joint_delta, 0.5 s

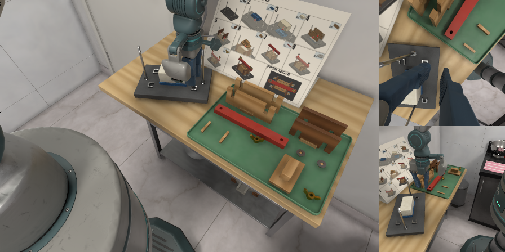R joints 5 48 110 1 22 -100, 535 -41 920, 0 1 -100, -100 -7 0, 26. Torso joints 334. Camera 47 -293 1412, 53 29 -80, 43 -90 -5

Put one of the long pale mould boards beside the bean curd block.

R588521446485534504503
